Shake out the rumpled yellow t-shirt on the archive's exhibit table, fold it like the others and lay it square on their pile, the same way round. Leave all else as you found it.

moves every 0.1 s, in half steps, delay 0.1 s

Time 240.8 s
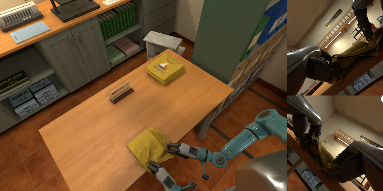C552 R522714325428564527440423522006t515533625i521551626m504557626e630675341 L499715305445564554546577455000t522445619i520426625m504448627e483691220

Rm500493499
hold
Rm500493499
Rt500509498i500495498m500496498
Rt501520494i499488495m501493496
Rt503531488i498481492m501489494
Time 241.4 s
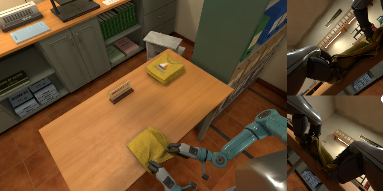C552 R522714325428564527440423522004t515532625i521549625m504553627e630674341 L499715305445564554546577455000t522445619i520426625m504448627e483691220

Rt504535485i497480490m501487493
hold
hold
hold
hold
hold
R500502502i497479489
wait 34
R500498502 L500500502
R500492502 L499494504
R499480504 L497482505
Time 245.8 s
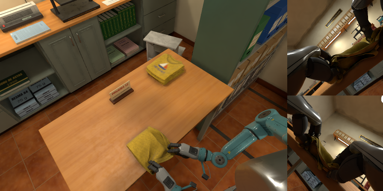C552 R522714325428564527440423522002t515534625i521549625m504552626e630674341 L499714305446564554546576455000t522445619i520426625m504448627e483691220

R497472503 L497472505500498498500
R497466505499500498500 L497468505i500507499
R494466507497500497500e498482518 L496466507499498498500
R492466508495500497500 L494466507495500495500
R489466510493500494500 L492466506493500494500e485490511
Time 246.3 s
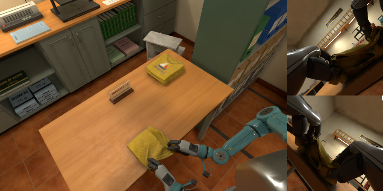C552 R521706327429566525439425524002t515534625i521550625m504552626e630671344 L499707307446566552548575454000t523443618i520426625m505454625e481690221

R491466510493500494500 L490466508495500495500
R491468510495500495500 L489466510495500497500
R494478509497500497500 L492476508497500497500
R494486507497500497500 L495486505499500498500
R498494501 L497494503
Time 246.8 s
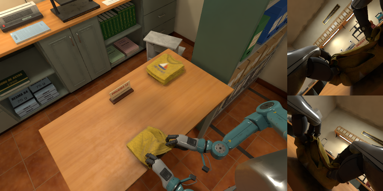C552 R519699329432570522435429527002t515534625i521550625m504552626e630667347 L496700309449571549550571451000t523443618i520426625m505454624e479688224

R500498500500500500500
R500500500
hold
hold
R500494502 L498494500498500500500
R499490504498500500500 L498490501
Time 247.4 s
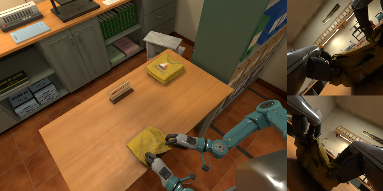C552 R519699329432570522435429527002t515534625i521550625m504552626e630666348 L496699309449571549551571451000t523443618i520426625m505454624e479688224

R497488505 L495486503499500498500
R495488505499500498500 L497486505499500498500
R494484507499500498500 L494484507497500497500
R494482507497500497500 L492480508
R493478511497500497500 L491476510497500497500
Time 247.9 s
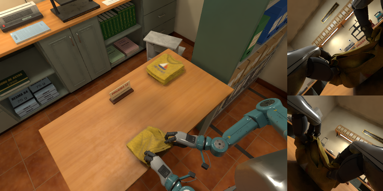C552 R518695331433572521434430529001t515534625i521549625m504551626e629664349 L495696310451573547552568449000t523443618i520426625m505454624e478687225

R491472512497500497500 L491472512497500497500
R489468512497500497500 L488470514495500497500e506504508
R489468512495500495500 L486468515495500497500
R486464515495500495500e485470521 L485464519495500495500
R483460519495500497500e482464522 L482458522495500495500t496487493
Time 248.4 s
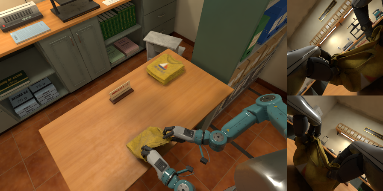C552 R515688334436575518432434531001t515534625i521549625m504551626e626659354 L492688313453576544554565446000t523443618i520426625m505455624e478686229

R480458522493502494500 L480456524493502494500
R476458523491506494500 L478456524493504494500
R474458525491508494500 L475454529493508494500
R473460526493510494500 L470454532491510494500i500508498
R473458528493510494500 L465458533491510494500
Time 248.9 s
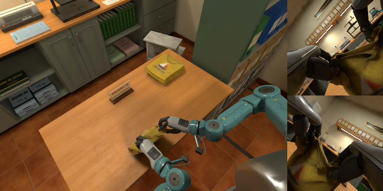C552 R510677339440579515430440538001t515534625i521549625m504551626e619651358 L486677320459581541555558440000t523443619i520426625m505455624e474681237

R473458526491510494500 L464462530493510494500
R477460519491510494500 L464466529493510494500
R481464512491512494500e465470510 L467468527493510494500e472468516
R487468503493514494500t504534485 L470470522493514494500
R490474498493518496500 L472472516493518496500
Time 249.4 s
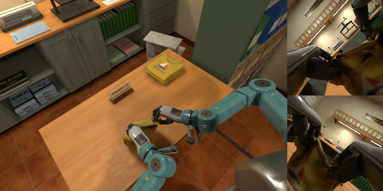C552 R504667344446583515431447549001t515534625i521549625m504551626e610644361 L478668328467586538552550431000t523443618i520426625m505455624e467674241

R490478489492520498500 L475476510493520496500
R487478485492522498500 L475480509493520496500
R483480484495522497500 L474480506494522499500
R483484484495522497500 L474478504494522499500
R481484483492522498500 L472480504493522496500
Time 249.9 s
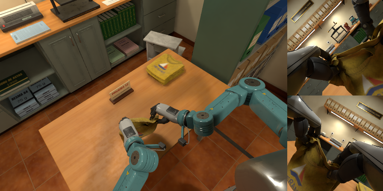C552 R501662342451585519440452564001t514534625i521549625m504551626e596644360 L472662330476590537538544419000t523443618i520426625m505456624e460667238

R480482481492522498500e434490484 L472482506493522496500
R478482478493522496500 L470484503495522497500
R476484478495522497500 L471484499495522497500
R477488476493520496500 L473488500492522498500
R477488476492520498500 L473488500492520498500
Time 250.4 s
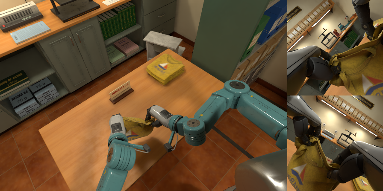C552 R495658337457588522454458578001t514534625i521549625m504551626e579642354 L465658331486592535523538410000t523443618i520426625m505456623e454661234

R475490476494522499500 L473490500494520499500
R473492475494522499500 L473488500494522499500
R475494476494522501500e443488464 L474490498494522499500
R475492476494522501500e447464471 L474490496494522499500
R475492474494522501500e450428476 L476492496494522501500
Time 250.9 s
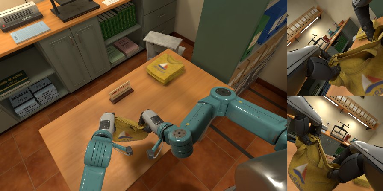C552 R489656330463590524470464588001t514534625i521549625m504551626e564639346 L458656331493595532505532405000t523442618i520426625m505456623e450655232

R474490473494522501500e453414472 L476490496496522501500
R473490475494522501500e455422465 L476492496496522501500
R471492475494522501500e457440457 L474494496494520501500
R472494473496520501500e460452453 L475496494494520501500
R474496471496518501500e464464452 L477496494494518501500m500506497
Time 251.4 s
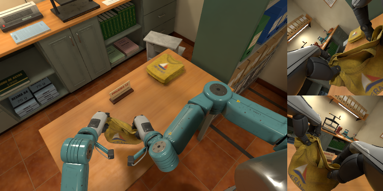C552 R482653324467591526488468594001t513534625i521549625m504551626e552621336 L452654329498596527486527405000t523442618i520426625m505457623e448650232

R476496472494516501500e469474456 L481498493496516501500
R477496476494516501500e475480459 L484498496496516501500
R480496479496514501500e478482462 L485498494496514501500
R482498481498512501500e478488462 L487496495496512501500
R485496484498510501500e485492470 L489498495498510500500
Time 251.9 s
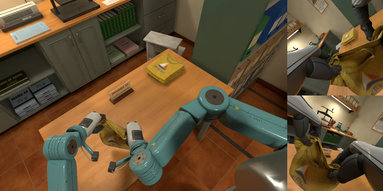C552 R476653317470592527502472596001t513534625i521549625m504551626e546615325 L448653328501597523472523407000t526442618i520426625m506456624e447647234

R487498487498508501500e488496474 L488498497498508500500
R490500489498506501500 L490500498498506501500
R492502490498506500500 L493502496498506501500
R492500492498506500500 L492502498498506500500
R491500494 L492498498498506500500
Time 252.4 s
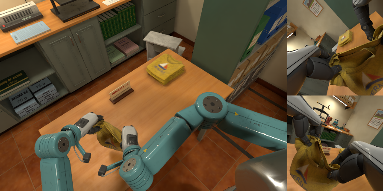C552 R474652314472592527509474596001t513534625i521549625m504551626e543615319 L445653327502598521465521409000t526442618i520426625m506456624e447646235

R495500497500502502500
hold
R500500500
hold
hold
hold
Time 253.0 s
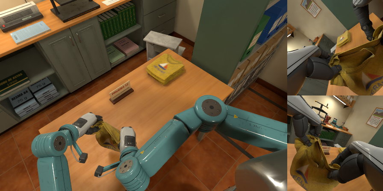C552 R473652314472592528510474596001t513534625i521548625m504551626e542615318 L444653327503598521463520409000t526442618i520426625m506456624e447645236

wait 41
B501500500
B505496496
L500500502 B513488487
B523479477
B532470468
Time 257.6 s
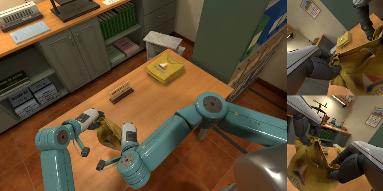C552 R476652324473592529514474596001t512534625i521548625m504551626e546615326 L448653338504598521460521411000t526442618i520426625m506456624e448645248

Lt493488493 B539464462
B543460458
B545458456
B544458455
B541460458
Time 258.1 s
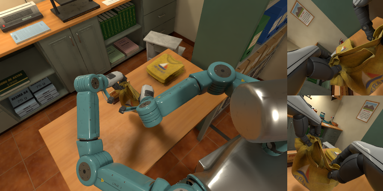C552 R495653371477592532529475592001t512534625i521548625m504552626e565615361 L470653389507598520446520418000t526442618i520426625m506457624e455645299

B537465463
B530472470
B521480478
B512489488
B507496495
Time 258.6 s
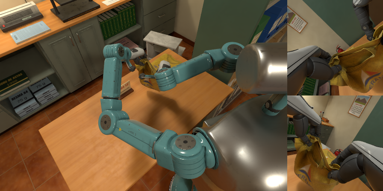C552 R512653398481592534538475589001t512534625i521548625m504552626e580615382 L489653419509598518438520424000t526442618i520426625m506457624e465645331

B513497495
B527493490
B542489485
B550486482
B551486481
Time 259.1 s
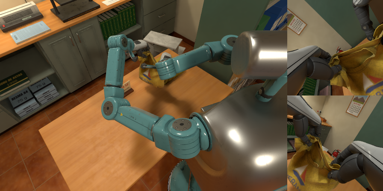C552 R514653418482592535542474587001t512534625i521548625m504552626e582615399 L492653440510598519435520427000t526442618i520426625m506457623e465645353

B546487483
B535490487
B520495493
hold
hold
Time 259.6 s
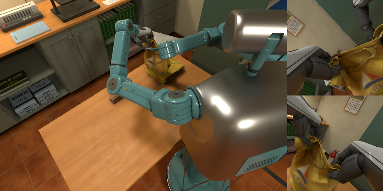C552 R518653438484592536545475585001t512534625i521548625m504552626e584615415 L497653460510598518432520429000t526442618i520426625m506457623e466645374

hold
hold
hold
hold
hold
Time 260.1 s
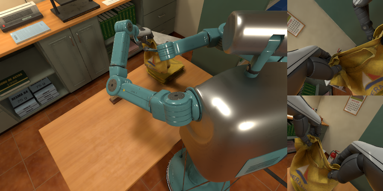C552 R518652436484592536545474585001t512534625i521548625m504552626e584615415 L497653459510598518432520429000t526442618i520426625m506457623e465645373

hold
hold
hold
hold
hold
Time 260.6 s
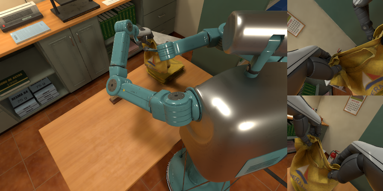C552 R518652436484592536545474585001t512534625i521548625m504552626e584615415 L497653459510598518432520429000t526442618i520426625m506457623e465645374

hold
hold
hold
hold
hold
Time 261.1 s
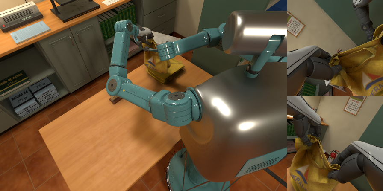C552 R518652437484592536545474585001t512534625i521548625m504552626e584615415 L497653459510598518432520429000t526442618i520426625m506457623e465645374

hold
hold
hold
hold
hold
